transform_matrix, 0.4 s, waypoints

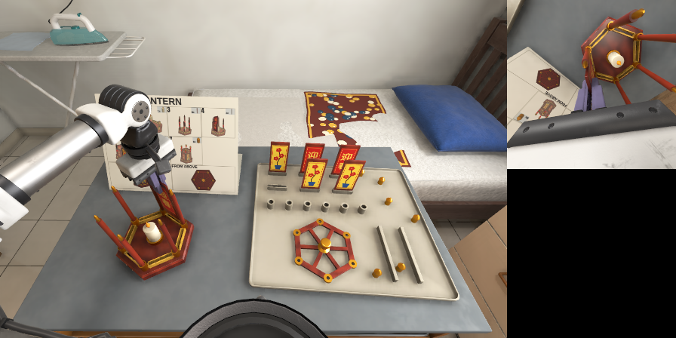R 629 227 176, 0 1 -100, -83 56 1, 4. Base. Head 0 47. Camera 250 0 646, 68 0 -73, 0 -100 0
matrix: -0.556 -0.831 -0.002 0.629 -0.831 0.556 0.007 0.227 -0.004 0.006 -1.000 0.176; gripper: 0.004
base: 0.000 0.000 0.000
head: 0.001 0.822

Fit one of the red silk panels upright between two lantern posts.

matrix: -0.556 -0.831 -0.020 0.630 -0.831 0.556 -0.027 0.231 0.034 0.002 -0.999 0.161; gripper: 0.000
